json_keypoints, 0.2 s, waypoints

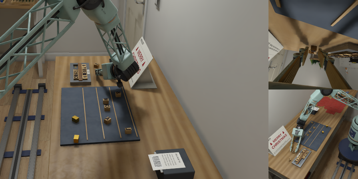R 1008 115 33, 50 73 -47, -83 56 0, 43. Base. Camera -247 -744 820, 77 40 -51, 50 -86 7
{"arm": {"points": [947.9, 27.9, 89.6, 1033.4, 97.7, 33.0, 981.8, 133.0, 33.2]}, "base": [0.0, 0.0, 0.000]}

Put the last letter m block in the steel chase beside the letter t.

{"arm": {"points": [949.0, 27.9, 113.7, 1033.5, 97.9, 56.0, 981.6, 132.7, 56.1]}, "base": [-0.3, -0.2, 0.000]}
